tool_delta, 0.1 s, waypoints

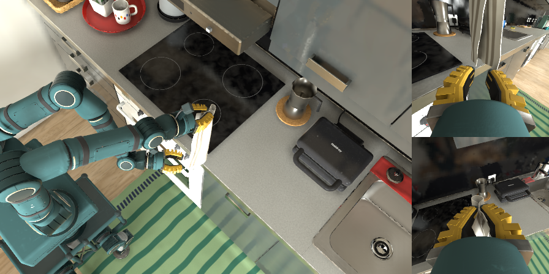R 31 943 548, 79 34 51, 54 -1 -84, 1. L -56 1273 530, 99 14 0, -1 7 -100, 23. Camera 2226, 3 89 45, 100 -3 0

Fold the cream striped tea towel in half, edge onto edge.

R500500500500500500499 L500500499500500500498
